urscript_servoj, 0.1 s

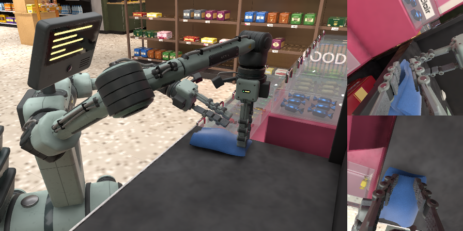R joints 137 41 -127 76 122 -98 62, 581 -313 985, -2 -3 -100, -60 -80 3, 39. L joints 87 13 -73 110 37 -62 -49, 564 -214 996, 66 -67 -34, 2 -44 90, 22. Torso joints 233. Camera 243 -920 1350, 21 89 -41, 97 -24 -1
servoj([2.3843, 0.7214, -2.2143, 1.3240, 2.1269, -1.7086, 1.0825]) # right
rq_move(169) # right
servoj([1.5258, 0.2299, -1.2733, 1.9220, 0.6433, -1.0864, -0.8530]) # left
rq_move(206) # left
set_torso([0.233])

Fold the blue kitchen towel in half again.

servoj([2.3809, 0.7237, -2.2165, 1.3278, 2.1242, -1.7033, 1.0819]) # right
servoj([1.5964, 0.2237, -1.2344, 1.8386, 0.9199, -1.1132, -0.9658]) # left
